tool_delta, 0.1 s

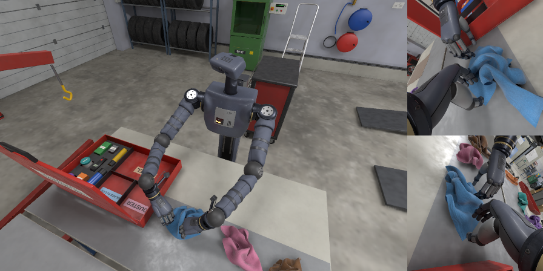R -178 944 440, -3 100 -4, 74 0 -67, 40, tips 15 19 124, 21 74 126, 4 74 126, -12 75 122, -28 77 109. L -48 957 372, -2 100 -3, 99 1 -15, 41, tips 15 -19 125, 21 -74 126, 4 -75 125, -12 -75 122, -28 -77 109. Base. Camera 982, 1 67 74, 100 -1 0

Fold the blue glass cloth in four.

R500500500500500500499t500499500i500501500m500501500r500501500l500500500 L500500504501501500501t500500500i500500500m500500500r500500500l500499500 B500500500
